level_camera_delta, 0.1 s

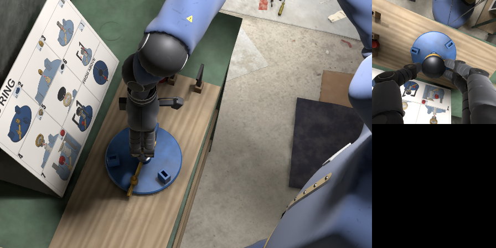R -21 1274 662, 2 100 0, -1 0 -100, 51, tips 0 -40 176, 15 33 178, -15 34 178. Camera 1428, 5 88 48, 100 -6 0

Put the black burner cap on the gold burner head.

R501502500499500500485t500511498i500491498m500491498
